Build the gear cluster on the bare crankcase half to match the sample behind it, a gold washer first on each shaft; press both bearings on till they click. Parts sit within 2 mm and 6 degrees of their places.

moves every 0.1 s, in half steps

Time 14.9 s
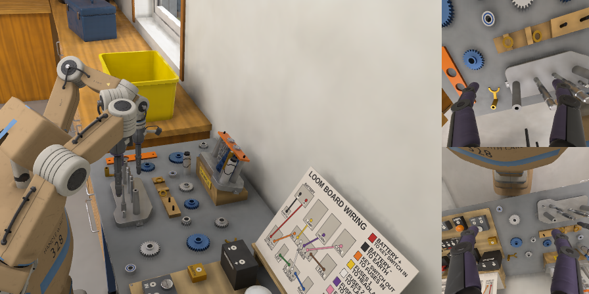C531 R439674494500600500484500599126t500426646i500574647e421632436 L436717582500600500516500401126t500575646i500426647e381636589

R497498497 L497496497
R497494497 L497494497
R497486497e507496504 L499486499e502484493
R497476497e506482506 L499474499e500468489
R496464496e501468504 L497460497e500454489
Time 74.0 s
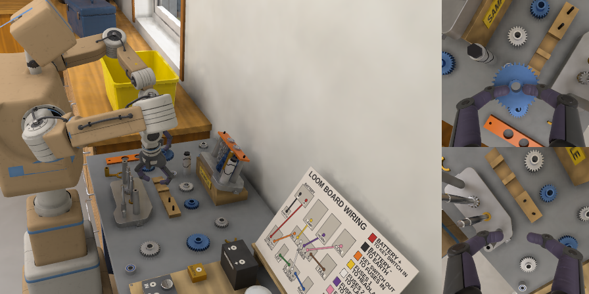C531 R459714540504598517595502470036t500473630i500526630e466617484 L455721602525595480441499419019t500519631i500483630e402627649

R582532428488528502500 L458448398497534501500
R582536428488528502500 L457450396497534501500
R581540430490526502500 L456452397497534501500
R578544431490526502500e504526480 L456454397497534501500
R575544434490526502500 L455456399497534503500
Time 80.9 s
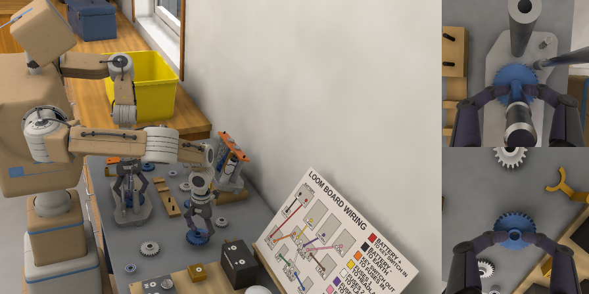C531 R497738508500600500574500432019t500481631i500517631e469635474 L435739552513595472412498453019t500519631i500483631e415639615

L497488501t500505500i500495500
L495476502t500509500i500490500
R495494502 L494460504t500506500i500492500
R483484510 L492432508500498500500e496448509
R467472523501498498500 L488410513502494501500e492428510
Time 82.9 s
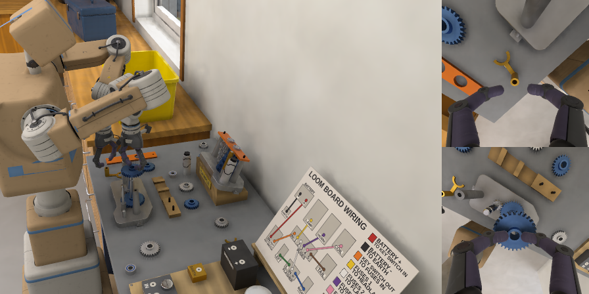C531 R436705551501600499578499437019t500481631i500517631e458612508 L400735598500600500461500408036t500527630i500474631e409630638

R481518509 L491530505502496501500
R496512500 L496512498
L499502497
hold
hold
hold
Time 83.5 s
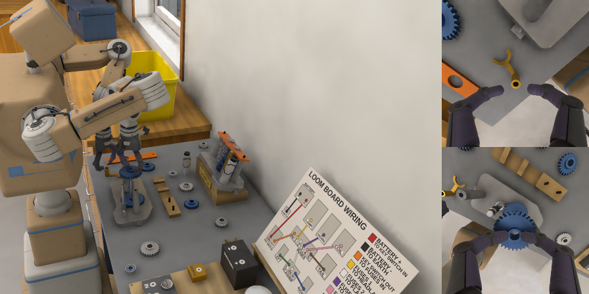C531 R435708552500600500578500437019t500481631i500517631e458614510 L400738598500600500462500408036t500527630i500474631e409634638

hold
R499498497 L499498497
R500498496 L500498496
hold
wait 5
R498502499502502501500
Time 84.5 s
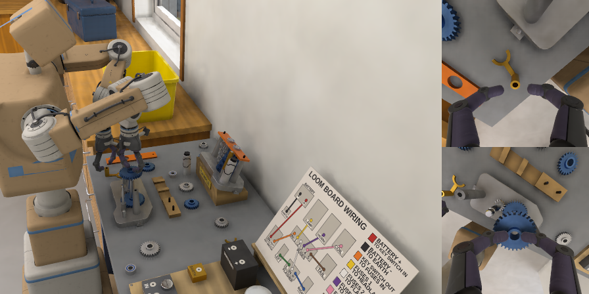C531 R435708552500600500578500437019t500481631i500517631e458614510 L400738598500600500462500408036t500527630i500474631e410634638

R498510499502504501500
R500520500
R498524499
R498528499502500501500
R496530498
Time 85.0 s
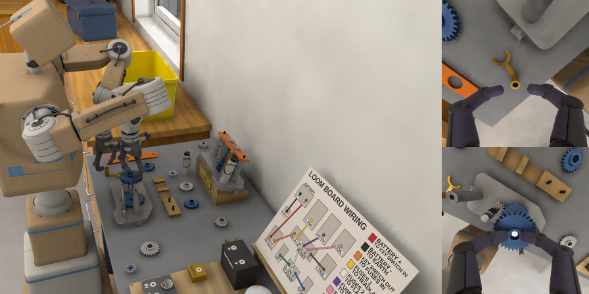C531 R435713552500600500577500436019t500481631i500517631e459619511 L400738598500600500462500408036t500527630i500474631e409634638

R499546497
R499564497
R499570497
R498560499
R496542498
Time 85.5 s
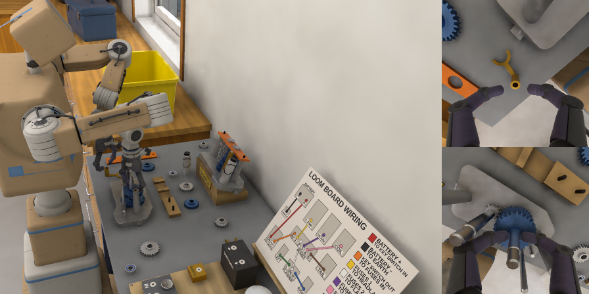C531 R435729552499600501577501436019t500481631i500517631e460631514 L400738598500600500462500408036t500527630i500474631e410634638

R496522498
R499508497
Rt500517489i500476486
hold
hold
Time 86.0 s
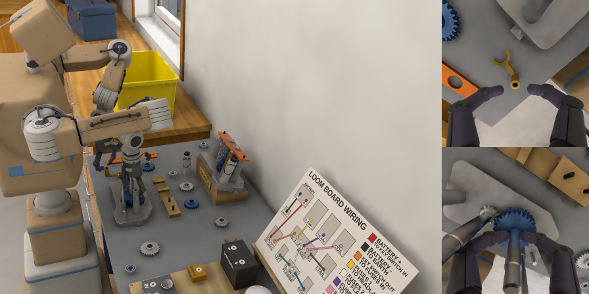C531 R435734552499600501577501436019t500481631i500517632e460634514 L400738598500600500462500408036t500527630i500474631e410634638

hold
hold
Rt500509495i500487493 L499510497t500494500i500505500
Rt500499500i500499500 L499524497500498500500
R498494499t500498500i500502500 L496528498i500505500
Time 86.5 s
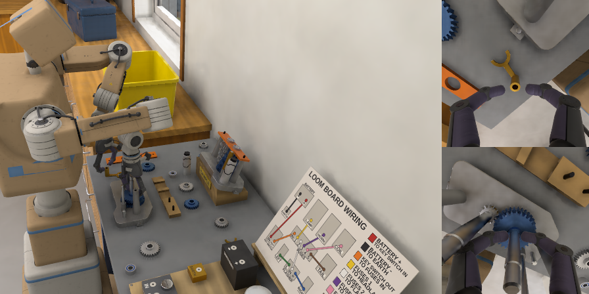C531 R435734552499600501577501436019t500481631i500516632e460634514 L401740598500600500462500407029t500523631i500477631e410637638

R498490499t500496500i500505500 L496522498t500497500i500505500
R496478498t500491499i500512499 Li500505500
R496462498t500493500i500509499e496466498 L498502499t500498500i500505500
R499434497t500496499e495444491 Lt500497500i500505500
R502414496t500500499i500501499e498436480 Lt500496500i500505500
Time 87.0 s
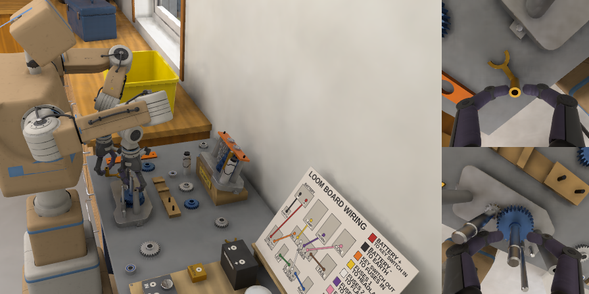C531 R435726552500600501577501436037t500473631i500526631e460627513 L400744598500600500463500407019t500519631i500484631e410640638

R512404486501498498500 Lt500496500i500505500
R529408473503496497500 Lt500496500i500506500
R548424457504494495500 Lt500498498i500505497
R563442446508494492500 Lt500493494i500513491
R573462439510492491500 Lt500488491i500520485
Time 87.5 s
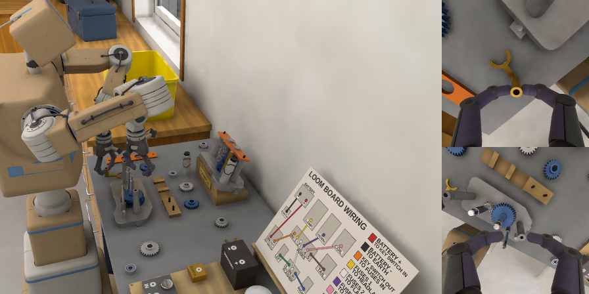C531 R445705544504600506579501439036t500473630i500526631e462612497 L400744598500600500463500407012t500516630i500488631e410640638

R576474436510492491500 Lt500487491i500520485
R579488435508492490500 Lt500486492i500522486
R573500437508492490500
R564514444508494492500
R547524459507496494500
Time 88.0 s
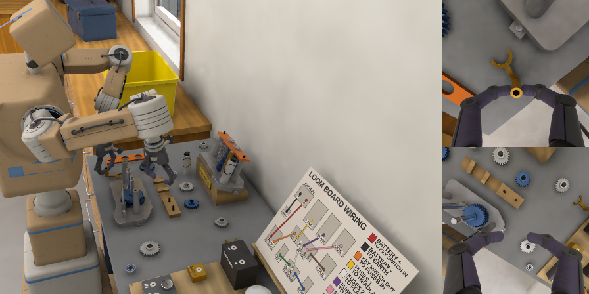C531 R464704529510598515583500444036t500473630i500526631e464614470 L400744597500600500463500407011t500516630i500488630e410640638

R527528477e502520468
R508522492501498498500 L497494501
R497510501 L497484501
L497470501
L497460501
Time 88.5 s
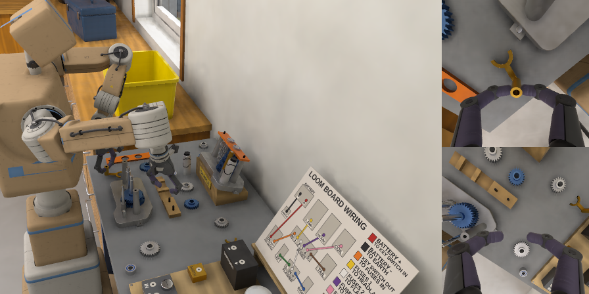C531 R468709526511598516584500446036t500473630i500526631e464617466 L400741597500600500463500407011t500516630i500488631e410637638

L498458499
L496472500
hold
hold
hold
L498498499
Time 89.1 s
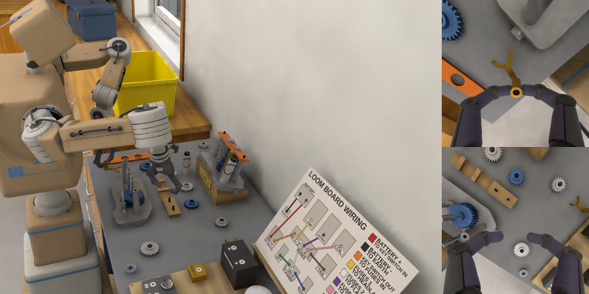C531 R468709526511598516584500445036t500473630i500526631e464617466 L400735597500600500463500407011t500516630i500488631e409632638

hold
R497496503
hold
hold
hold
L500486494500488500500
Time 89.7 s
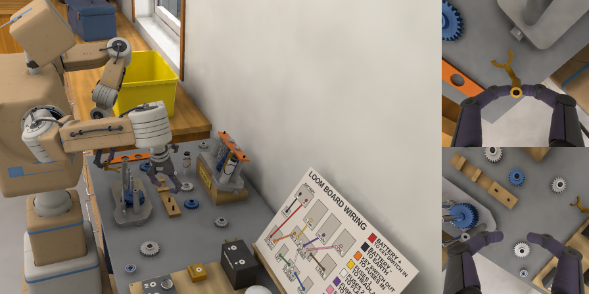C531 R468709526511598516584500445036t500473630i500526631e465617466 L400735597500600500463500407011t500516630i500488631e409633638

L505476489500476500500
L506468485500468500500
L507468483500464500500
L507466483501462498500
L507468483501462498500
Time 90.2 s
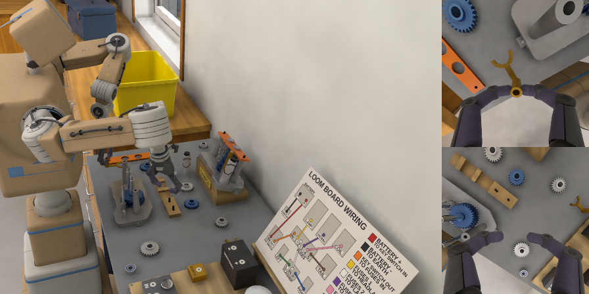C531 R468709526511598516584500445036t500473630i500526631e465617466 L402729594501600500489500401011t500516630i500488631e410627635

L508466482500462500500e499468487
L507466483500462500500
L507466483500462500500
L507468483501464498500
L508468482500462500500
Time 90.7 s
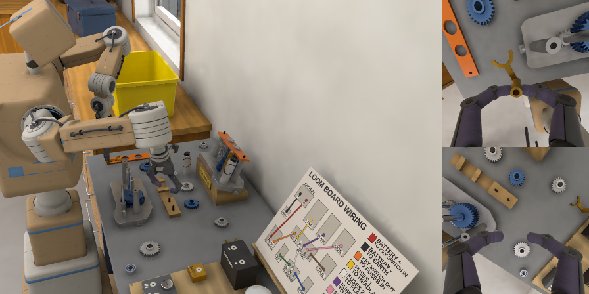C531 R468709526511598516584500445036t500473630i500526631e465617466 L405721589501600501523501403011t500516630i500488631e409620631

L509468484500464500500
L507468483502462501500
L506468485503464499500
L507468483500462500500
L507468483500462500500
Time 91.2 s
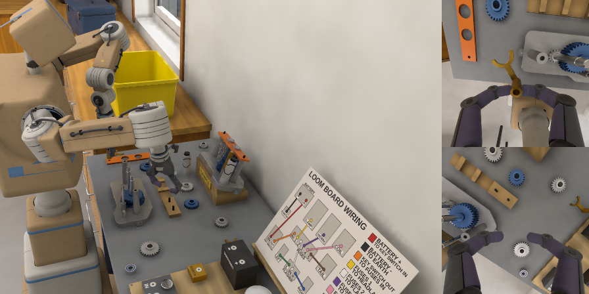C531 R468709526511598516584500445036t500473630i500526631e465617467 L408713585501600502554501416011t500516630i500488630e409614628

L507470483500462500500
L507470483503464499500
L507470483502462501500
L507470483500462500500
L507470483500462500500e494480489
